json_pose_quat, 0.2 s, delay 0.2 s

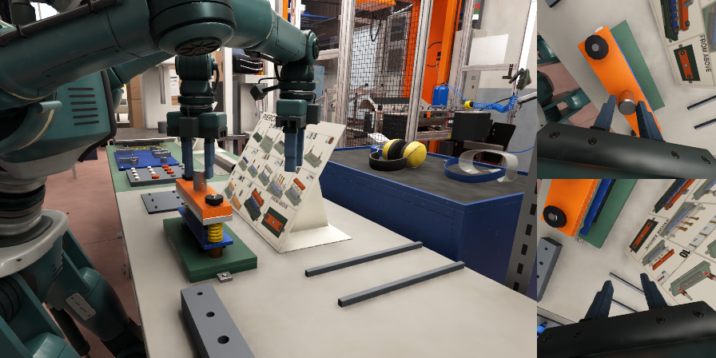R 510 -105 197, 0 0 -100, 48 88 0, 46. L 327 -37 169, 0 0 -100, 89 -45 0, 34. Base. Camera 335 -742 337, 19 95 -25, 98 -19 1
{"right": {"position": [0.510, -0.105, 0.197], "rotation": [0.001, -0.248, -0.969, -0.001], "gripper": 0.046}, "left": {"position": [0.327, -0.037, 0.169], "rotation": [0.001, 0.851, 0.526, 0.000], "gripper": 0.034}, "base": [0.000, 0.000, 0.000]}

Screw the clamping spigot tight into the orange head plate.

{"right": {"position": [0.510, -0.105, 0.198]}, "left": {"position": [0.327, -0.038, 0.169], "rotation": [0.001, 0.820, 0.572, 0.000], "gripper": 0.013}}
